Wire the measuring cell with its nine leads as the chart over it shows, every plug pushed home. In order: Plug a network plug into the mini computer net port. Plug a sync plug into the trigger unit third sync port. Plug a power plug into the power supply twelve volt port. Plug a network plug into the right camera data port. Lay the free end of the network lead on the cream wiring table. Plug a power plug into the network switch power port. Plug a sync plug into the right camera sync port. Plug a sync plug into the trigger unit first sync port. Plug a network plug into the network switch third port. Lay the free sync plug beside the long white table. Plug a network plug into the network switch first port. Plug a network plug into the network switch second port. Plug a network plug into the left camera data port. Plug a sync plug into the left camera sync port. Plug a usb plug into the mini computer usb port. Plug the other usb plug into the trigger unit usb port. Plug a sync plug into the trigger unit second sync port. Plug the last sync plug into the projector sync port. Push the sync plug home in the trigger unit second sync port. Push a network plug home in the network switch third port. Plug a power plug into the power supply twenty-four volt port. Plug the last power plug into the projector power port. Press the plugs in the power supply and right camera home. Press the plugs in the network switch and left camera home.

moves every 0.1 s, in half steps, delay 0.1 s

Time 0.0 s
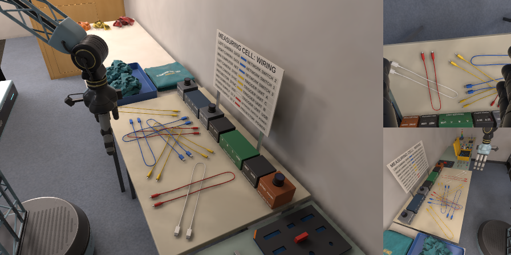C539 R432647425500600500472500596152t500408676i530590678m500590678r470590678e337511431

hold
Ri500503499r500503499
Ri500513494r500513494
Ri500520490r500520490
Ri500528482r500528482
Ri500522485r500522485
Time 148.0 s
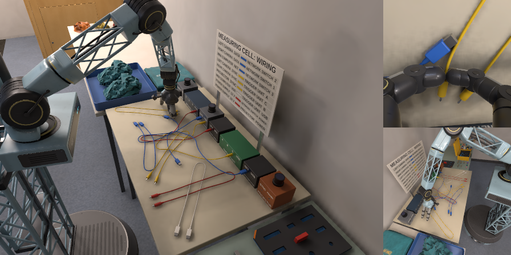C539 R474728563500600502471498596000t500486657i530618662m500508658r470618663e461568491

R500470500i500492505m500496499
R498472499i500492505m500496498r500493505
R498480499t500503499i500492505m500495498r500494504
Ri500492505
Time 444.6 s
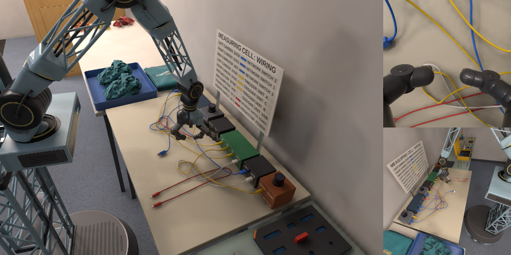C539 R499705483500600504600500500032t500471657i530625657m500527660r470625657e454536446

R453500508497580501500
R451500508497580501500
R452500506497580501500
R454502506497576503500
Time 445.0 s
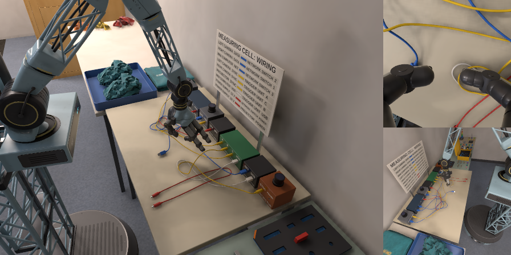C539 R490705485501600502583500445032t500471657i530625657m500527660r470625657e447531458

R456508507497562503500
R456512507497546501500
R458520506498528499500
R463526505500512500500
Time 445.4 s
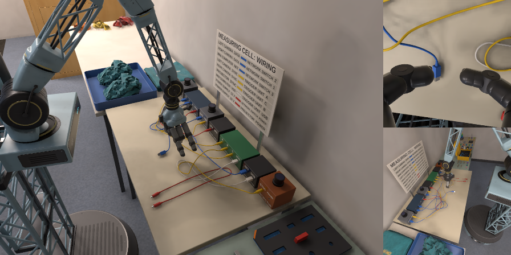C539 R481707486500600500554500416032t500471657i530625657m500527660r470625657e441530468

R472534502
R483538501
R491536501
R496532501
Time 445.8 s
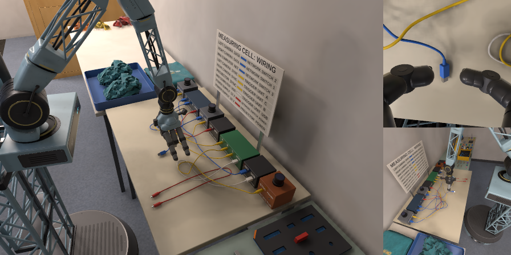C539 R475714487500600500552500414032t500471657i530625657m500527660r470625657e443533472

R500522500500500500500
R500514500
R500506500
R500502500
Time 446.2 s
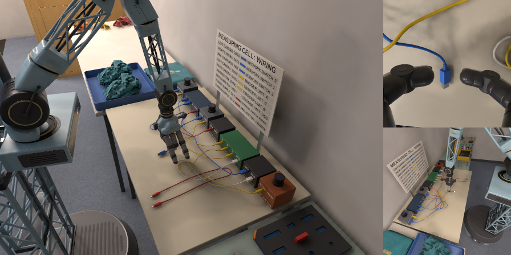C539 R475718487500600500552500414032t500471657i530625657m500527660r470625657e446537474

hold
hold
R498510499500498500500t500505500m500497500
R494520498500496500500t500507500m500495500
R491530495500494500500
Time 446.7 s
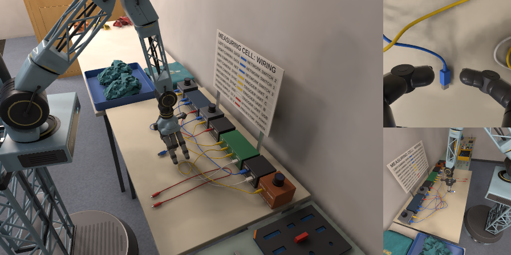C539 R475719487500600500552500415029t500473657i530625657m500525660r470625657e447538474

R489532496498494499500m500495500
R489530496498494499500m500495500
R492526498t500502500
R497520497t500502500m500497500
